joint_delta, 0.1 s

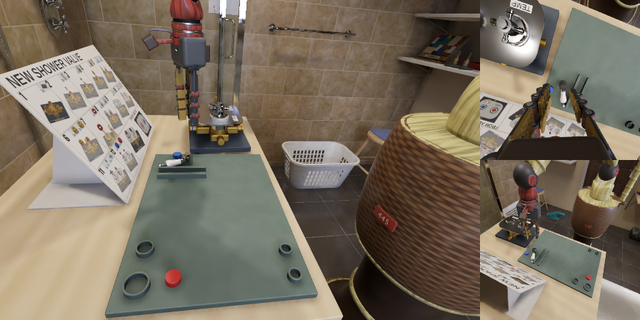R joints 26 27 29 77 -1 47 136, 609 -284 149, -1 -1 -100, -31 95 0, 38. Torso joints 258. Camera 631 310 372, -23 -83 -51, -97 22 8

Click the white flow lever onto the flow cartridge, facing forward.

R492529514490504465505500
